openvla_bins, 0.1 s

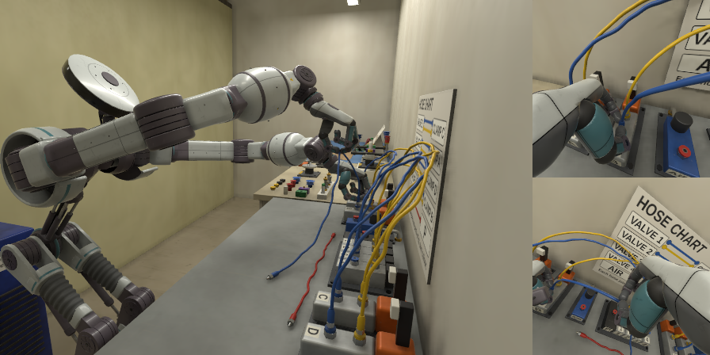R 229 -73 1025, 6 98 19, 92 2 -40, 0, tips 24 48 134, 28 67 136, 9 56 79. L 341 88 1217, 12 96 -25, -96 5 -27, 0, tips 26 -42 133, 28 -69 135, 9 -56 79. Base. Camera 433, 1 -97 -22

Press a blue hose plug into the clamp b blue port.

128 128 128 128 128 128 0 128 128 128 128 128 128 128 128 128 128 128 128 128 128 128 1 128 126 128 128 129 128 128 128 128 128 128 128
